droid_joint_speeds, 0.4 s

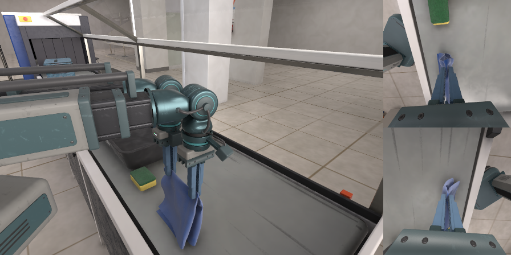R joints 59 32 27 0 -92 -104, 283 -558 150, -2 3 -100, -71 71 4, 7. L joints -64 148 176 1 -91 -71, 366 -477 150, -2 2 -100, 71 -71 -3, 7. Torso joints 650. Camera -139 -611 529, 90 13 -42, 13 -99 -1

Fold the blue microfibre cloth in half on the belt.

[0.00, 0.000, 0.000, 0.00, 0.00, 0.00, 0.92, 0.00, 0.000, 0.000, 0.00, 0.00, 0.00, 0.92, -0.069]
